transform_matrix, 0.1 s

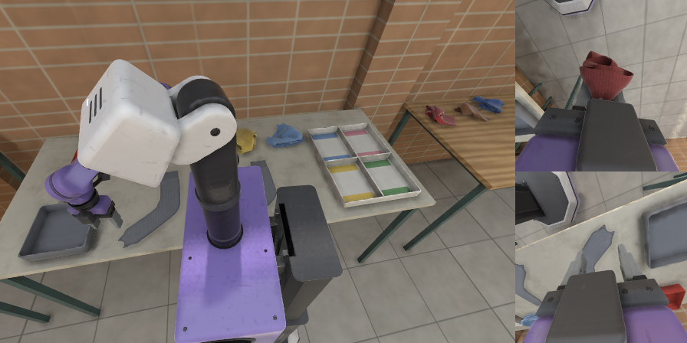R 436 -202 974, 0 0 -100, 100 -9 0, 60. L 446 191 942, 0 0 -100, 32 95 0, 29. Base. Camera 25 211 1667, -10 -64 -76, -99 11 3
right matrix: 0.089 0.996 -0.003 0.436 0.996 -0.089 0.003 -0.202 0.003 -0.003 -1.000 0.974; gripper: 0.060
left matrix: -0.948 0.318 0.001 0.446 0.318 0.948 -0.004 0.191 -0.002 -0.003 -1.000 0.942; gripper: 0.029
base: 0.000 0.000 0.000

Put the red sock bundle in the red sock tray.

left matrix: -0.948 0.318 0.002 0.446 0.318 0.948 -0.003 0.191 -0.003 -0.002 -1.000 0.942; gripper: 0.028
base: 0.008 0.000 0.000
